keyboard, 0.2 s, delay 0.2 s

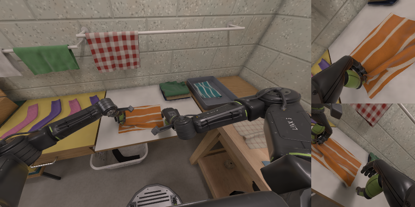R 55 485 344, -6 97 25, -22 -26 94, 44, tips 14 17 124, 21 76 125, 4 77 126, -13 77 122, -27 79 109. L -208 560 385, 0 98 -21, 2 -21 -98, 0, tips 15 -42 123, 21 -56 125, 4 -54 125, -12 -51 122, -28 -53 109. Base. Head -8 45. Camera 587, 0 71 71, 100 0 0

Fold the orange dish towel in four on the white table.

L> f1 s1 i5 thumb 0 3 1 index 0 -2 1 middle 0 -2 0 ring 0 -2 0 little 0 -1 0
